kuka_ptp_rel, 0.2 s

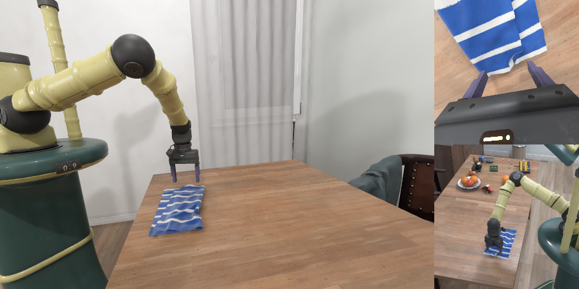R joints -21 68 54 112 100 -50 5, 301 385 43, 1 0 -100, -89 -45 -1, 86. Torso joints 679. Camera 847 -145 339, -57 80 -21, 82 57 -5

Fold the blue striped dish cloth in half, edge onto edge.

PTP_REL {A1 0.58, A2 -0.54, A3 0.03, A4 0.15, A5 1.31, A6 0.45, A7 4.87}
GRIP(74.8)
